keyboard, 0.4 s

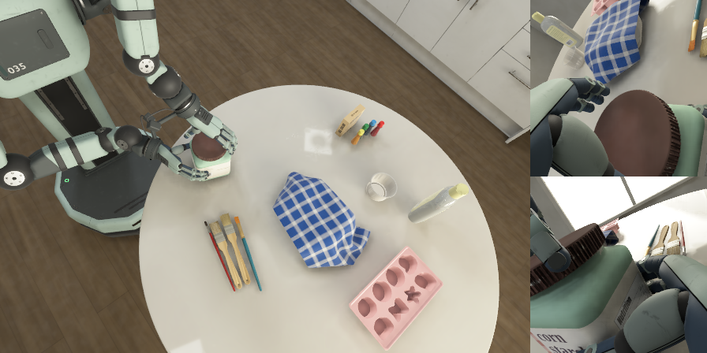R -85 774 419, 92 20 33, 33 0 -94, 81, tips 13 -4 105, 18 95 100, 4 94 103, -10 94 100. L -60 704 420, 2 100 -2, -95 3 31, 81, tips 13 24 96, 17 -102 96, 4 -103 98, -11 -103 94. Camera 833, 11 90 43, 99 -12 0

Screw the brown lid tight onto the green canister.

R> x10 L> d1 r1 w1 q28
